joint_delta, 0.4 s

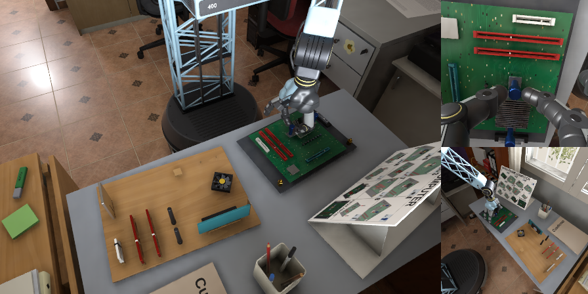R joints -33 52 -45 111 56 42 127, 672 -12 824, 0 0 -100, -99 -12 0, 18, tips 0 -21 175, 30 95 176, 0 20 178, -30 96 176. Torso joints 505. Camera 1146 -508 1552, -55 27 -79, 45 89 -1

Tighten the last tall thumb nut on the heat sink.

R561460585501409448129506t500497500i500519490m500502500r500516491
